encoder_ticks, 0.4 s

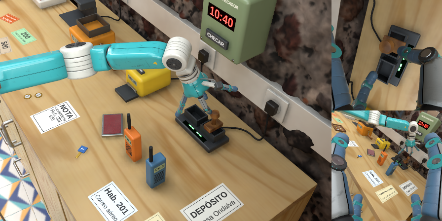R joints 41 24 4 110 105 -80 80, 422 -109 294, -2 100 -7, 94 0 -34, 126, tips 0 -73 123, 72 0 123, 0 72 123, -72 0 123. L joints 71 55 -41 54 -120 81 -65, 671 481 153, 44 14 -89, 29 -96 -1, 47, tips 0 30 123, 94 0 111, 0 -30 123, -94 0 111. Torso joints 456. Camera 662 -336 905, -10 71 -70, 99 16 2
2515,2322,2095,3303,3244,1133,2957,126,0,-73,123,72,0,123,0,72,123,-72,0,123,2857,2672,1587,2658,678,2971,1305,47,0,30,123,94,0,111,0,-30,123,-94,0,111,456

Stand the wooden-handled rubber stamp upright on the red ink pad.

2515,2322,2095,3302,3244,1133,2956,126,0,-73,123,72,0,123,0,72,123,-72,0,123,2857,2656,1581,2631,674,2953,1296,47,0,30,123,97,0,108,0,-31,123,-97,0,108,456
